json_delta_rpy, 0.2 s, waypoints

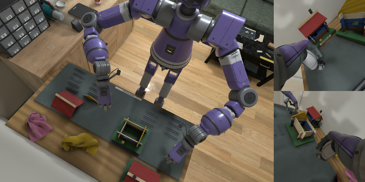R 472 -164 144, 6 3 -100, 83 55 7, 13, tips 15 33 124, 24 61 126, 6 61 125, -10 40 66. L 528 262 45, 7 -3 -100, -96 25 -8, 27, tips 15 -26 124, 24 -68 125, 7 -68 126, -10 -40 66. Base. Camera 739 54 970, -46 -13 -88, -45 89 11

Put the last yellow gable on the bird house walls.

{"right": {"position": {"x": -10.9, "y": -59.3, "z": -21.0}, "rotation": {"roll": 0.0, "pitch": 0.0, "yaw": -14.0}, "grip": 0.15, "thumb": {"thumb_x": 0.1, "thumb_y": -0.8, "thumb_z": 0.2}, "index": {"index_x": 0.1, "index_y": 0.3, "index_z": 0.1}, "middle": {"middle_x": 0.0, "middle_y": 0.3, "middle_z": 0.1}, "ring": {"ring_x": 0.0, "ring_y": 0.0, "ring_z": 0.3}}, "left": {"position": {"x": 0.0, "y": 0.1, "z": 0.3}, "rotation": {"roll": 0.1, "pitch": 0.0, "yaw": 0.0}, "thumb": {"thumb_x": 0.0, "thumb_y": 0.0, "thumb_z": -0.4}, "index": {"index_x": 0.0, "index_y": 0.3, "index_z": 0.0}, "middle": {"middle_x": 0.0, "middle_y": -0.1, "middle_z": 0.0}, "ring": {"ring_x": 0.0, "ring_y": 0.2, "ring_z": -0.6}}}
